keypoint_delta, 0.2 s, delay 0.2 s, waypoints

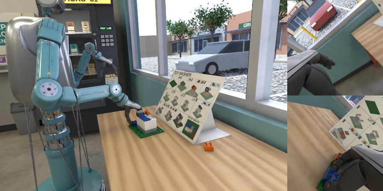R -72 360 893, 1 100 2, 90 -1 45, 26, tips 15 26 124, 21 66 124, 4 66 124. L -263 142 1290, 0 100 0, -88 0 -47, 96, tips 15 12 123, 21 -106 124, 4 -106 125. Base. Camera 385, -2 24 97, 100 7 0

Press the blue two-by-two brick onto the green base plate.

R500504499494501498502501502t500498500i500501500m500501500 L502500500499499500499500500 B500500500
